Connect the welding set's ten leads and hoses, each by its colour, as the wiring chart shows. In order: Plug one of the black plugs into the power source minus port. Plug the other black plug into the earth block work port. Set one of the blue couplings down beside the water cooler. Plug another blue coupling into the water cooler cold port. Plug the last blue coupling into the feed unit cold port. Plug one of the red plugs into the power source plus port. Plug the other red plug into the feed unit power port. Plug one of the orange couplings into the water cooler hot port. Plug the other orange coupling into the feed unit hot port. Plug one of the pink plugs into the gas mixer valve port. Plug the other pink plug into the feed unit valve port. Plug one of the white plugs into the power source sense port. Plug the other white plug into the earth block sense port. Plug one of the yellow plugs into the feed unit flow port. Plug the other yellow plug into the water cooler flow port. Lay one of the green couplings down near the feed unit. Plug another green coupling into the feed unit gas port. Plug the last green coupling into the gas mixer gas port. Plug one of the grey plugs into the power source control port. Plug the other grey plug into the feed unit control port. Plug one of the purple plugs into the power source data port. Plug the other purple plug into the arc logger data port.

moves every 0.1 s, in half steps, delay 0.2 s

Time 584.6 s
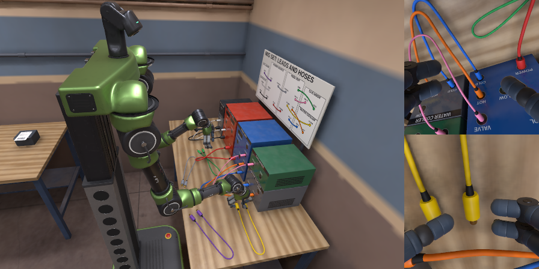C534 R562755450498599515401500487035t500474629i512526630m488526630e470686400 L523699520526596491531500595060t500539637i512462638m488462638e428688499

R496512504t500500501i500500501m500500501
R496512504t500503499i500498500m500498500
R498512502t500500501i500498501m500498501
R498512502t500502500i500498500m500499500
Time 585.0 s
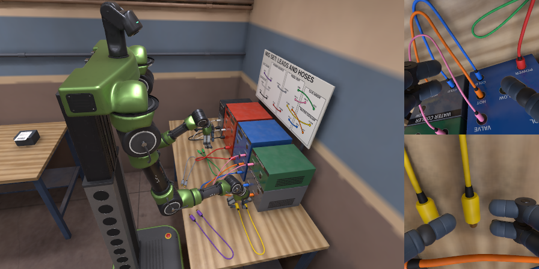C534 R562757450498599515401500486031t500476629i512525630m488525630e470686401 L523699520526596491531500595060t500539637i512462638m488462638e428688499

R498512500t500499501m500498500
R498512500m500499500
R498512500
R498512500
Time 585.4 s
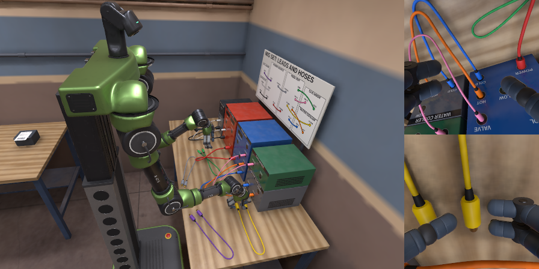C534 R562759451498599515401500487029t500477629i512523631m488523630e471686401 L523699520526596491531500595060t500539637i512462638m488462638e428688499

R498512500
R498512498
R498510498
hold
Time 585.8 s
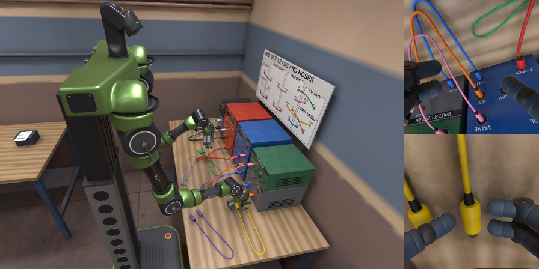C534 R562762451498599515401500486029t500476630i512523631m488523630e471686401 L523699520526596491531500595060t500539637i512462638m488462638e428688499

R500504500
R500504500
hold
R498504500
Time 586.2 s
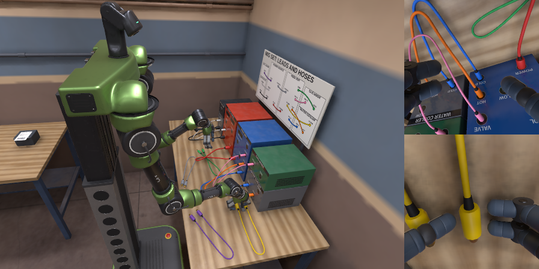C534 R562763451498599515401500487029t500476630i512523631m488523630e471686401 L523699520526596491531500595060t500539637i512462638m488462638e428688499

hold
R498504500
hold
R498498500
hold
Ri500500501
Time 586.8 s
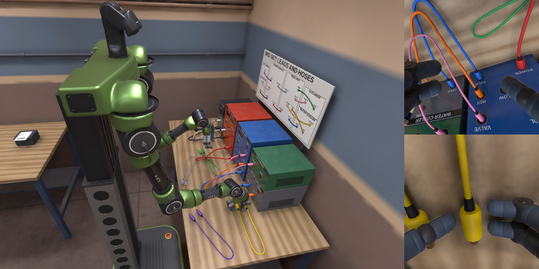C534 R562763451498599515401500487029t500476629i512523630m488523630e472685402 L523699520526596491531500595060t500539637i512462638m488462638e428688499

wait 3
R498500498t500502500i500499500m500498500
R496502498t500502499i500498499
Rt500505498i500496499m500497499
Rt500507497i500494498m500495498
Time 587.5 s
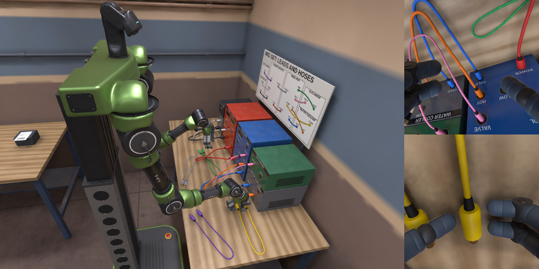C534 R562763451498599515401500486028t500477630i512522631m488522630e471686402 L523699520526596491531500595060t500539637i512462638m488462638e428688499

R498500498t500504498i500497499m500497499
Rt500503499i500497499m500497499
Rt500502500i500498500m500498500
Rt500503500i500497500m500497500
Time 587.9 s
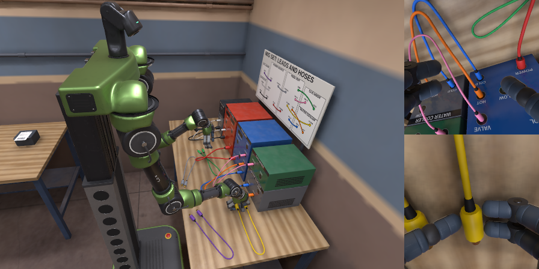C534 R562764451498599515401500486018t500482627i512518629m488518629e471686401 L523699520526596491531500595060t500539637i512462638m488462638e428688499

hold
Rt500504499i500497499m500497499
Ri500496499m500496499
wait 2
R498492498t500505498i500496499m500496499
R498480496504502500500
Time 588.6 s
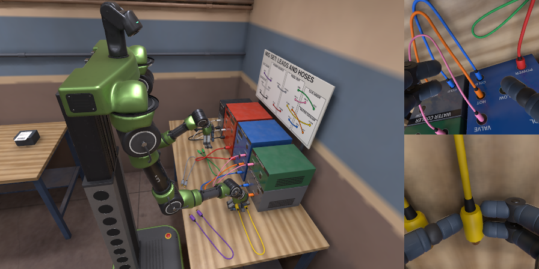C534 R562763451498599515401500487016t500484628i512516630m488517630e471686401 L523699520526596491531500595060t500539637i512462638m488462638e428688499

R500458492508506500500i500495498
R501438486514510501500t500505498m500495498
R499426478518516501500
R499420474522522501500
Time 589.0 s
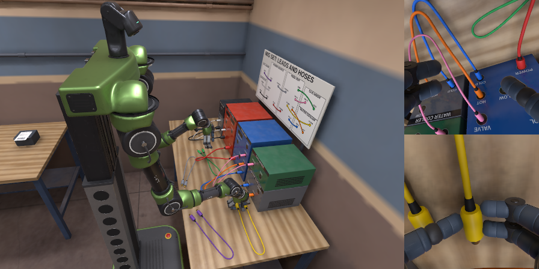C534 R562758450498598519401500489015t500484628i512516630m488516630e469686400 L523699520526596491531500595060t500539637i512462638m488462638e428688499

R497422472524526501500t500506497i500494498
R497424470526528501500m500495498
R497428470526530499500
R497428470526530497500
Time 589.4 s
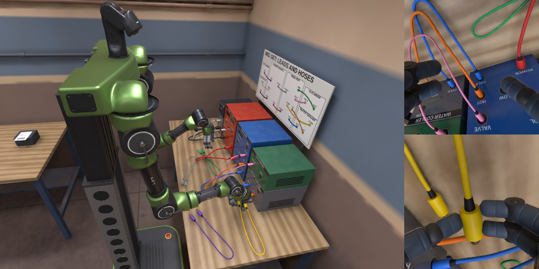C534 R562746446501595531400500502015t500484628i512516630m488516630e464687396 L523699520526596491531500595060t500539637i512462638m488462638e428688499

R497430472526530497500
R497428474526530497500
R499428476524530495500
R499428476524530495500
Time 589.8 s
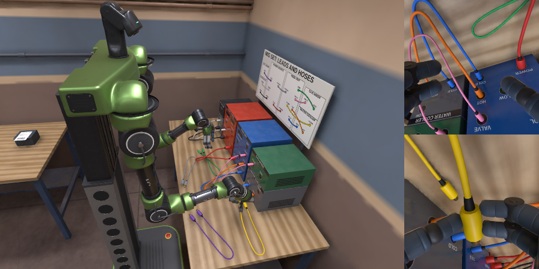C534 R562735442509589544402501519015t500484628i512516630m488516630e458688393 L523699520526596491531500595060t500539637i512462638m488462638e428688499

R499428478524532493500
R499428478524532491500
R499428480522532491500
R501428482520532491500
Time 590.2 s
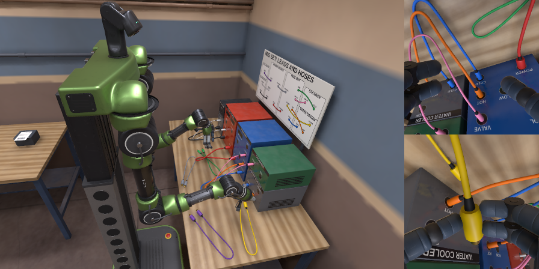C534 R562723438520582553407500536015t500484628i512516630m488516630e452688391 L523699520526596491531500595060t500539637i512462638m488462638e428688499

R501426482520532489500
R499426482520532489500
R499424482519530487500
R501422484519530485500
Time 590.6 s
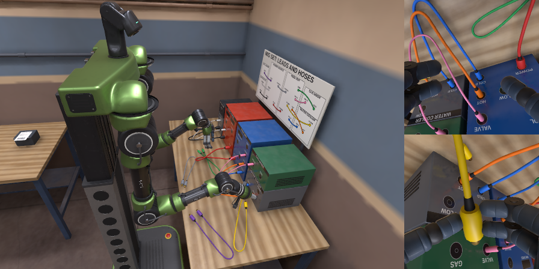C534 R563711435535575557415500552015t500484628i512516630m488516630e447688390 L523699520526596491531500595060t500539637i512462638m488462638e428688499

R501420484519530485500
R503418486519532483500
R503414488519532483500
R504412490517530481500
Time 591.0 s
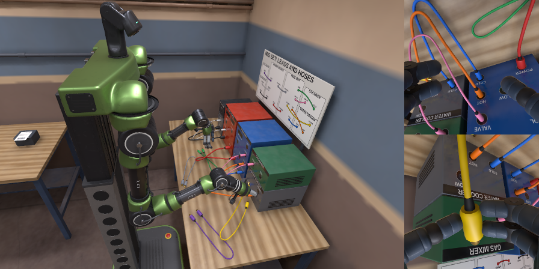C534 R564699433550565557425500566015t500484628i512516630m488516630e444688389 L523699520526596491531500595060t500539637i512462638m488462638e428688499

R506408492517530481500
R508406492517530481500
R508402492515530479500
R508402492515530479500
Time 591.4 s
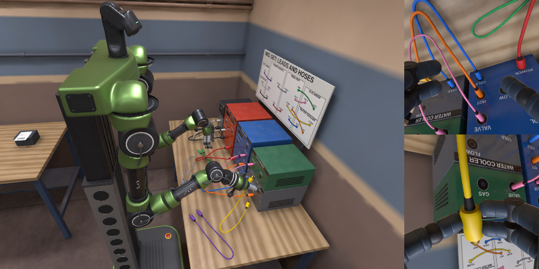C534 R565684431565554553437500578015t500484628i512516630m488516630e443688388 L523699520526596491531500595060t500539637i512462638m488462638e428688499

R508402492513530477500
R508400492513530477500
R506398492513528477500
R506394492511528477500
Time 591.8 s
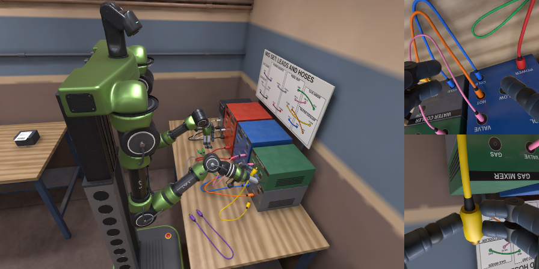C534 R567668430579542545451500587015t500484628i512516630m488516630e447688389 L523699520526596491531500595060t500539637i512462638m488462638e428688499

R506392494511524477500
R506390496509522480500
R504390496507518480500
R502390498507516482500
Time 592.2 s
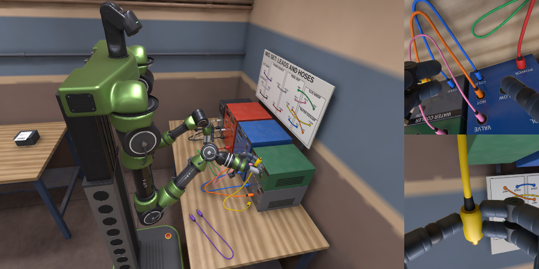C534 R569651428589529535463500593015t500484628i512516630m488516630e454688392 L523699520526596491531500595060t500539637i512462638m488462638e428688499

R502392498505514482500
R502390498505512484500i500494496
R504390498505512484500
R504392498505512484500
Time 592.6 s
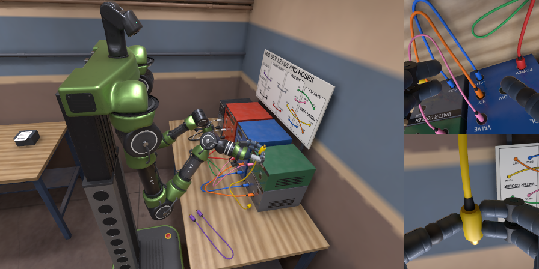C534 R570634428594519528471500596015t500484628i512516630m488516630e463687399 L523699520526596491531500595060t500539637i512462638m488462638e428688499

R504398500505512484500
R502410500503510486500
R500430500501508488500
R498452498502506492500
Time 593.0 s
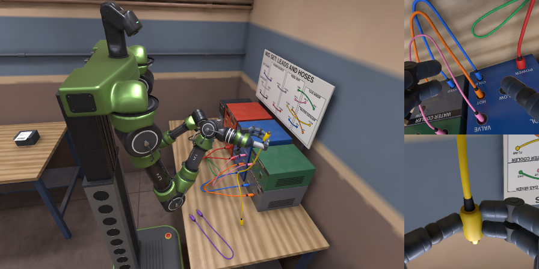C534 R571617428597510523477500597015t500484628i512515630m488516630e475684407 L523699520526596491531500595060t500539637i512462638m488462638e428688499

R498472498
hold
hold
hold
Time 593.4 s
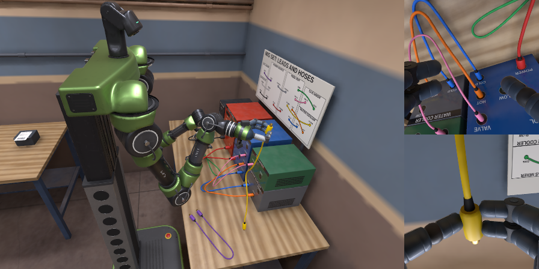C534 R571611428598507520480500598015t500484628i512515630m488516630e479682410 L523699520526596491531500595060t500539637i512462638m488462638e428688499

hold
hold
hold
hold
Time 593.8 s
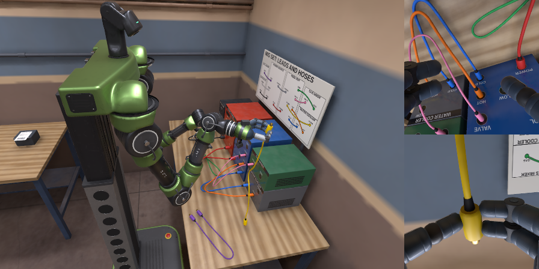C534 R571611428598507520480500598015t500484628i512515630m488516630e479682410 L523699520526596491531500595060t500539637i512462638m488462638e428688499

hold
hold
hold
hold
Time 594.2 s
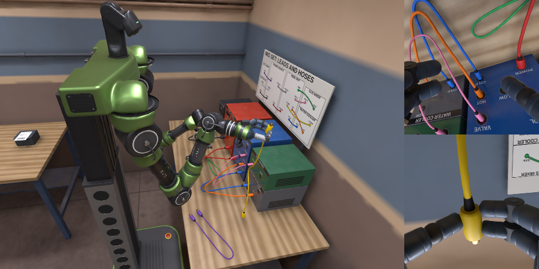C534 R571611428598507520480500598015t500484628i512515630m488516630e479682410 L523699520526596491531500595060t500539637i512462638m488462638e428688499

hold
hold
hold
hold
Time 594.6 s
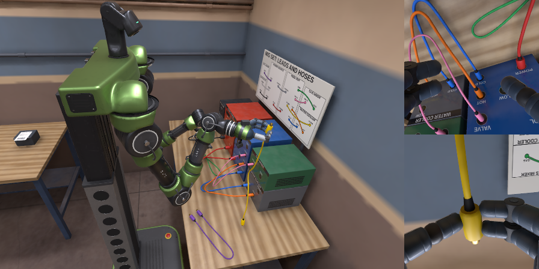C534 R571611428598507520480500598015t500484628i512515630m488516630e479682410 L523699520526596491531500595060t500539637i512462638m488462638e428688499

hold
hold
hold
hold
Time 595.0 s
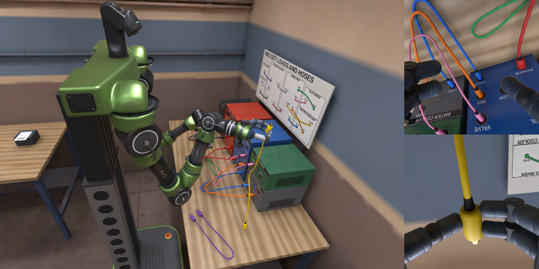C534 R571611428598507520480500598015t500484628i512515630m488516630e479682410 L523699520526596491531500595060t500539637i512462638m488462638e428688499

hold
hold
hold
hold
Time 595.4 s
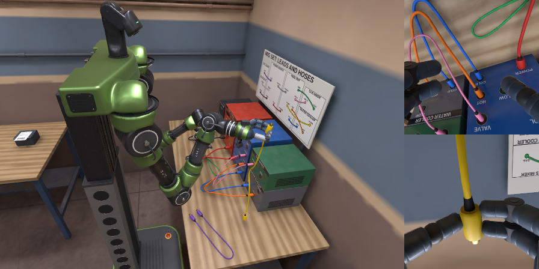C534 R571611428598507520480500598015t500484628i512515630m488516630e479682410 L523699520526596491531500595060t500539637i512462638m488462638e428688499

hold
hold
hold
hold
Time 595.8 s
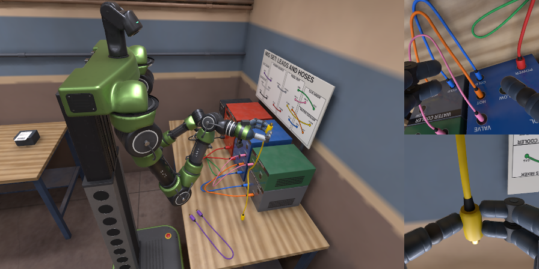C534 R571611428598507520480500598015t500484628i512515630m488516630e479682410 L523699520526596491531500595060t500539637i512462638m488462638e428688499

hold
hold
Ri500495498
hold
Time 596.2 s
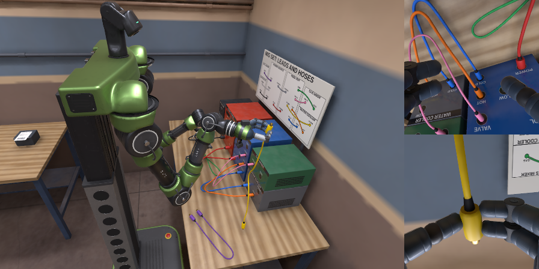C534 R571611428598507520480500598015t500484628i512515630m488516630e479682410 L523699520526596491531500595060t500539637i512462638m488462638e428688499

hold
hold
hold
hold
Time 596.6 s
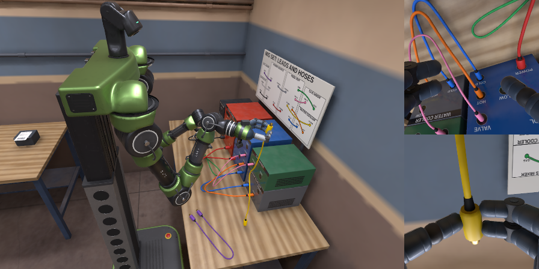C534 R571611428598507520480500598015t500484628i512516630m488516630e479682410 L523699520526596491531500595060t500539637i512462638m488462638e428688499

hold
hold
hold
hold
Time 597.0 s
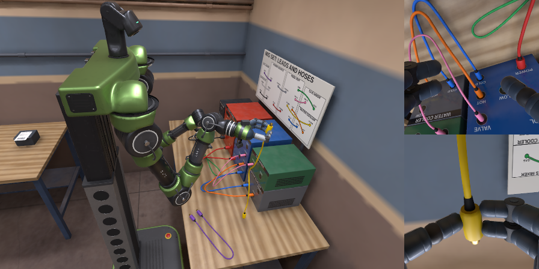C534 R571611428598507520480500598015t500484628i512516630m488516630e479682410 L523699520526596491531500595060t500539637i512462638m488462638e428688499

hold
hold
hold
hold
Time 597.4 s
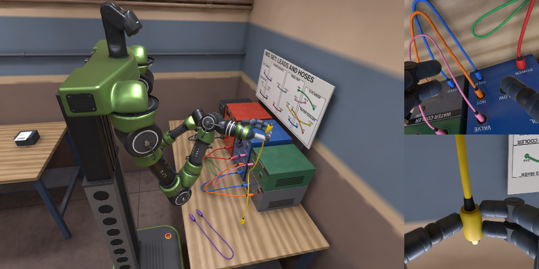C534 R571611428598507520480500598015t500484628i512516630m488516630e479682410 L523699520526596491531500595060t500539637i512462638m488462638e428688499

hold
hold
hold
hold
